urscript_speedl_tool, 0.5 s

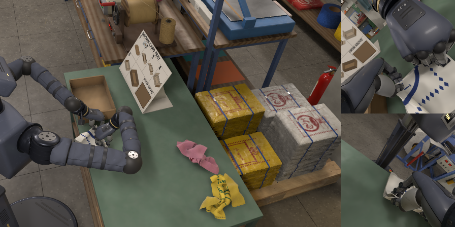R -181 1384 1083, -3 100 -1, -93 -3 -36, 1, tips 16 32 125, 25 47 125, 7 48 126, -10 43 56, -22 41 51. L -224 1385 1194, 1 100 1, -94 1 -35, 0, tips 14 -35 125, 22 -50 125, 6 -50 127, -10 -43 56, -22 -42 51. Base. Camera 2270, 8 72 69, 99 -11 0

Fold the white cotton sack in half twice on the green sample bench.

speedl(in_tool([0.002, -0.109, 0.023, 0.28, 0.00, 0.00]), a=5) # right
rq_move(255) # right
set_thumb([0.000, 0.000, 0.000]) # right
set_index([0.000, 0.000, 0.000]) # right
set_middle([0.000, 0.000, 0.000]) # right
set_ring([0.000, 0.000, 0.000]) # right
set_little([0.000, 0.000, 0.000]) # right
speedl(in_tool([0.000, -0.108, 0.028, 0.27, 0.00, 0.01]), a=5) # left
rq_move(255) # left
set_thumb([0.000, 0.000, 0.000]) # left
set_index([0.000, 0.000, 0.000]) # left
set_middle([0.000, 0.000, 0.000]) # left
set_ring([0.000, 0.000, 0.000]) # left
set_little([0.000, 0.000, 0.000]) # left
set_base([0.000, 0.000, 0.000])
